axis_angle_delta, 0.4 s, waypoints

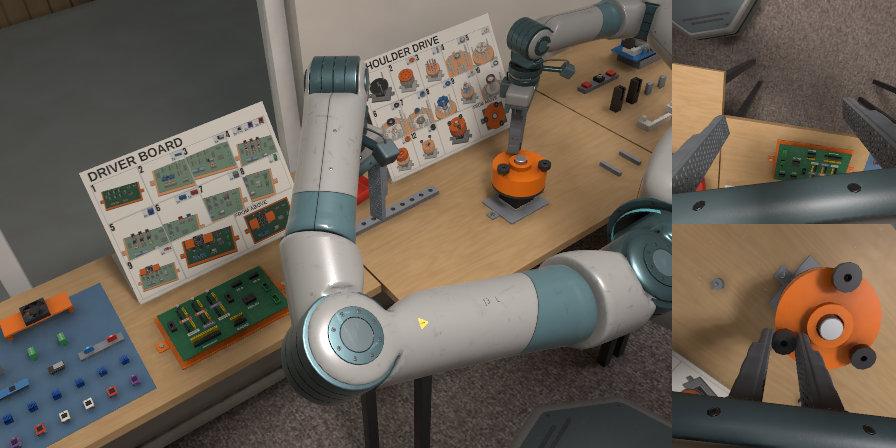R 489 -272 135, 1 -1 -100, -27 96 -1, 27. L 447 365 358, 0 0 -100, 0 100 0, 128. Base. Camera -48 922 1046, 51 -55 -66, -77 -63 -8

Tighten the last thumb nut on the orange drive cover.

right position: -0.1 -0.1 0.1; rotation: 0.01 0.00 -1.00 62.4; gripper: 1.9
left position: 0.0 0.0 0.0; rotation: 0.75 -0.64 0.18 0.1
base: 0.0 0.0 0.0
